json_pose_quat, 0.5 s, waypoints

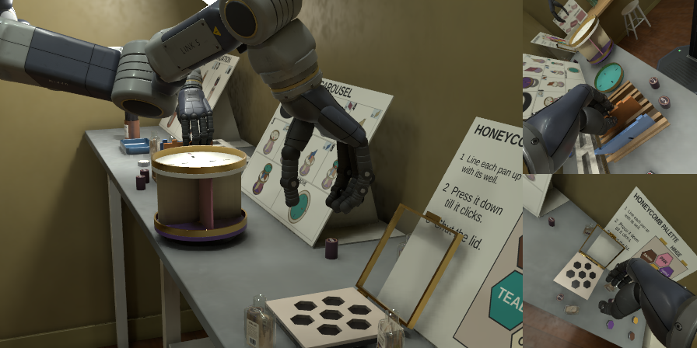R 550 -502 200, -17 -3 -98, 97 15 -18, 40, tips 15 19 124, 21 74 125, 4 74 126, -13 75 122, -28 77 110. L 495 333 84, 1 0 -100, -1 100 0, 0, tips 16 -41 124, 22 -55 124, 3 -53 124, -13 -60 122, -27 -67 109. Base. Camera 317 -1242 431, 21 94 -25, 98 -22 0
{"right": {"position": [0.550, -0.502, 0.200], "rotation": [0.057, -0.648, -0.757, 0.067], "gripper": 0.040, "thumb": [0.015, 0.019, 0.124], "index": [0.021, 0.074, 0.125], "middle": [0.004, 0.074, 0.126], "ring": [-0.013, 0.075, 0.122], "little": [-0.028, 0.077, 0.110]}, "left": {"position": [0.495, 0.333, 0.084], "rotation": [0.003, -0.007, 1.000, -0.001], "gripper": 0.000, "thumb": [0.016, -0.041, 0.124], "index": [0.022, -0.055, 0.124], "middle": [0.003, -0.053, 0.124], "ring": [-0.013, -0.060, 0.122], "little": [-0.027, -0.067, 0.109]}, "base": [0.000, 0.000, 0.000]}

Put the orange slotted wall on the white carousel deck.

{"right": {"position": [0.550, -0.503, 0.200], "gripper": 0.039, "middle": [0.004, 0.074, 0.125]}, "left": {"position": [0.496, 0.333, 0.118], "thumb": [0.015, -0.055, 0.118], "index": [0.020, -0.047, 0.121], "middle": [0.005, -0.046, 0.120]}}
